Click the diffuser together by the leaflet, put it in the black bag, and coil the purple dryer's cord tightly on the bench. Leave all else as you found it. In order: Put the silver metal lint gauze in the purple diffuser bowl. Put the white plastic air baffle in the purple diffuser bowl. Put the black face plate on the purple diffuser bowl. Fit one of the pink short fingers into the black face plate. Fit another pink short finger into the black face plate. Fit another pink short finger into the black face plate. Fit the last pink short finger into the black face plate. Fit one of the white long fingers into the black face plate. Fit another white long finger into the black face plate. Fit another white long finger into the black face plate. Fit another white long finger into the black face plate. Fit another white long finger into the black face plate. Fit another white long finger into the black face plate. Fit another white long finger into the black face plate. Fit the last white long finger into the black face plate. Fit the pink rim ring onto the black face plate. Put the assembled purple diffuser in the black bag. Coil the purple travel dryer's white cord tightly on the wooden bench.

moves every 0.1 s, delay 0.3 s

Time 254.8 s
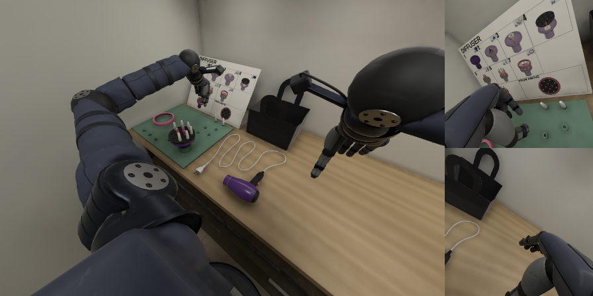C544 R559564303500600500575500566096t515488623i521606624m504606625r487607622l472604602e600520232 L480585412500600499484499401008t515470624i515437625m506456574r490459566l478461560e415552336 E549544

L510521510
L507525507500498500500
L503526504e501502500
L502526502
L501524501
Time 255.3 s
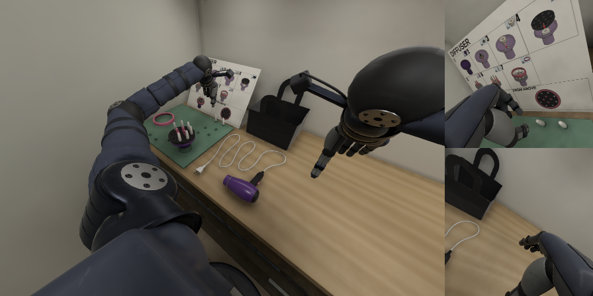C544 R559564303500600500575500566096t515488623i521606624m504606625r487607622l472604602e600520232 L487590420500600500486500401008t515470624i515437625m506456574r490459566l478461560e426562343 E549544

L501519500
L500512499
hold
L499501499
hold
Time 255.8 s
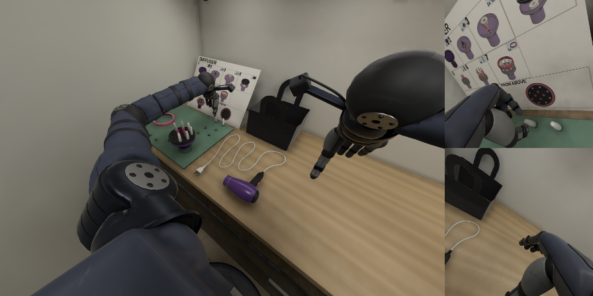C544 R559564303500600500575500566096t515488623i521606624m504606625r487607622l472604602e600520232 L489605422500600499488499401008t515470624i515437625m506456574r490459566l478461560e427565343 E549544

hold
L501502500
L501505499
L500506499
L499505499
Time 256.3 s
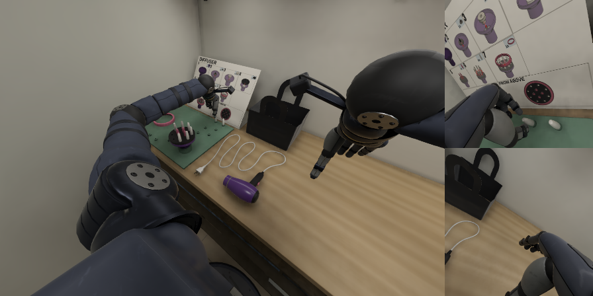C544 R559564303500600500575500566096t515488623i521606624m504606625r487607622l472604602e600520232 L489607422500600500488500401008t515470624i515437625m506456574r490459566l478461560e426565343 E549544

L500503500
L501502500
hold
hold
hold
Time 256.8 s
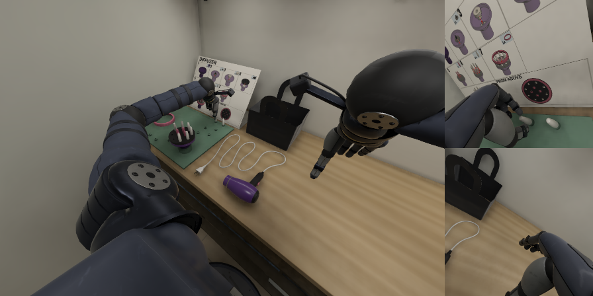C544 R559564303500600500575500566096t515488623i521606624m504606625r487607622l472604602e600520232 L489609422500600500488500401008t515470624i515437625m506456574r490459566l478461560e426565342 E549544

L499500499
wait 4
Lt500496500i501505500
hold
hold
Lt500496500i500505500
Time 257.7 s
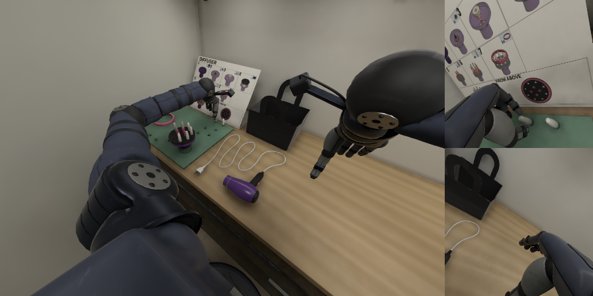C544 R559564303500600500575500566096t515488623i521606624m504606625r487607622l472604602e600520232 L489610422500600500488500401008t515470624i515437625m506456574r490459566l478461560e426565342 E549544

hold
Lt500497500i500505500
Lt500498499i500503499
Lt500493498i501507497m500500497r500500498l501500498
Lt501492497i502508496r500500497
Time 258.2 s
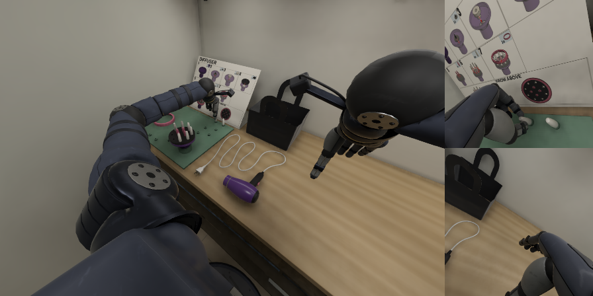C544 R559564303500600500575500566096t515488623i521606624m504606625r487607622l472604602e600520232 L489610422500600500488500401000t515465624i516443626m506456574r490459566l478461560e426565342 E549544

Lt501490497i502509497m500500497l501500497
Lm500500497r500500497l501500497
Lm500500497r500500497
Lt501492498m500500497l500500498
Lm500500497r500500497l500500498
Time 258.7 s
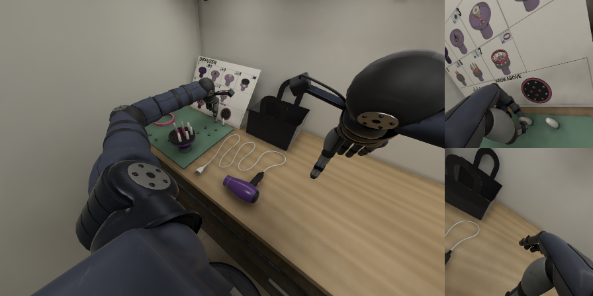C544 R559564303500600500575500566096t515488623i521606624m504606625r487607622l472604602e600520232 L489610422500600500488500401000t515464624i517444625m506456571r490459563l479461558e426565342 E549544

hold
L500497499m500500497r500499497l500499498
L500491499
L498485498m500500497r500499498l500499498
L496480495500499500500
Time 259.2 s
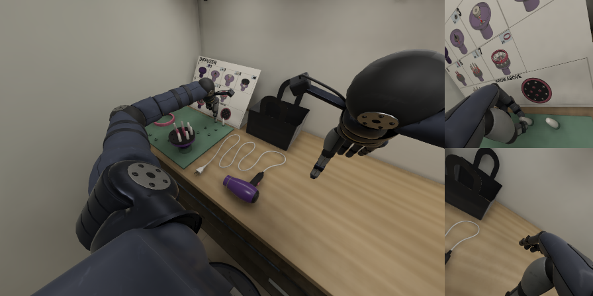C544 R559564303500600500575500566096t515488623i521606624m504606625r487607622l472604602e600520232 L489610422500600500488500401000t515464624i517444626m506456567r490460559l479461554e426565342 E549544

L494477492500497500500
L491477489500496500500t502491497m500499499r499499499l500499499
L488478486500496500500
L488478484500496500500
L488478484500496500500
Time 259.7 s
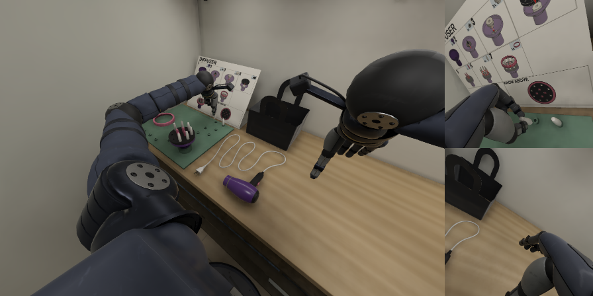C544 R559564303500600500575500566096t515488623i521606624m504606625r487607622l472604602e600520232 L487601420500600500490500401000t515464624i517444626m506456564r490459557l479460552e424562342 E549544

L489478485500496500500
L488478485500496500500
L487478483499496500500e489489491
L486478483499496500500
L486479484500496500500
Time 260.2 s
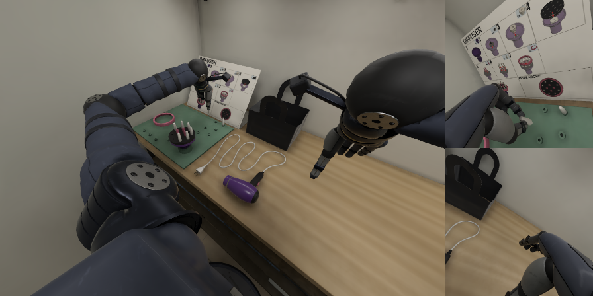C544 R559564303500600500575500566096t515488623i521606624m504606625r487607622l472604602e600520232 L481589412500600501498501400000t515464624i517444626m506455563r490458556l478459551e417554337 E549544

L486483483500496500500
L484489481499496500500
L482494479499496500500e484483481
L482497478500496500500e483483478
L481498478500496500500
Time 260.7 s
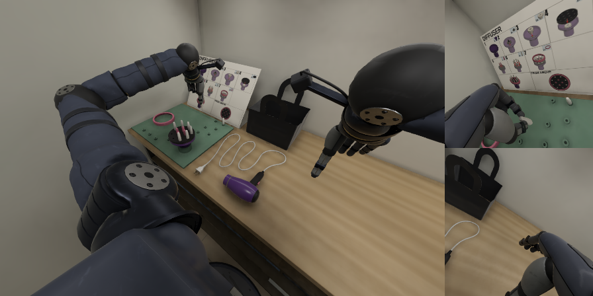C544 R559563303500600500575500566096t515488623i521606624m504606625r487607622l472604602e600520232 L473578403500600501505501400000t515464624i517444626m506455563r490458556l478459551e410545331 E549544

L481498478499496501500
L482497478500496500500
L482497478500496500500
L482497477499495500500
L482496477499495500500
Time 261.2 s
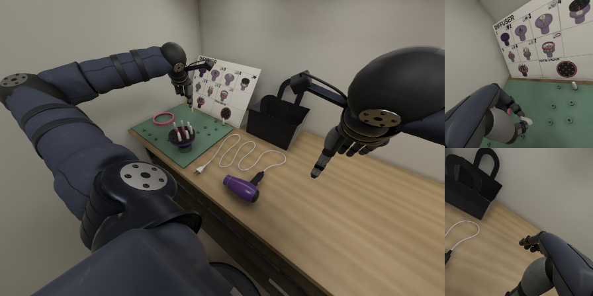C544 R559564303500600500575500566096t515488623i521606624m504606625r487607622l472604602e600520232 L463576391500600500513500401000t515464624i517444626m506455563r490458556l478459551e401535319 E549544

L482497477500496500500
L482497477500496500500t503492498i500508497r500499500
L482499477500496501500
L483501478499496501500
L486505482499497500500
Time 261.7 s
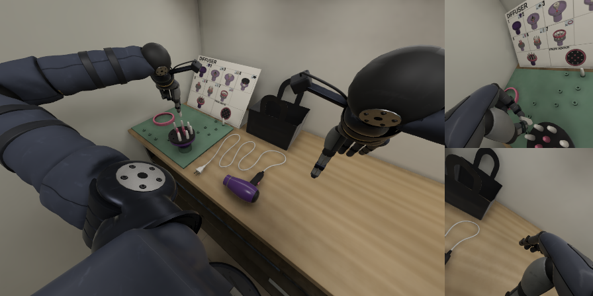C544 R559564303500600500575500566096t515488623i521606624m504606625r487607622l472604602e600520232 L454574378500600501521501402000t515464624i517444626m506455563r490458556l478459551e394528304 E549544

L490512488500498500500t500493498i501507498
L495518494500499500500
L498520498m500500501l500500501
L500518500
L500513500
